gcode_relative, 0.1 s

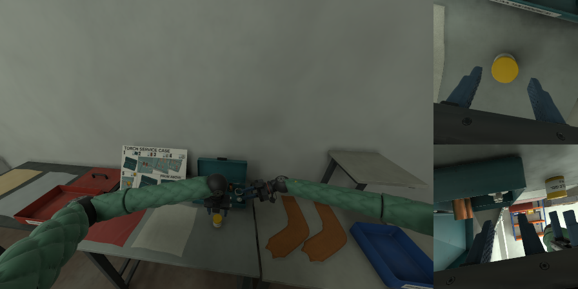R 708 -184 83, 8 91 -40, -100 7 -5, 34. L 596 -30 93, 11 -2 -99, -18 -98 0, 65. Camera 155 -8 718, 87 -4 -49, -5 -100 0

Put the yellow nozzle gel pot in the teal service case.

T1 G91 G1 X-6.3 Y-7.6 Z7.3 A-2.3 B-2.1 C1.2 S34.2
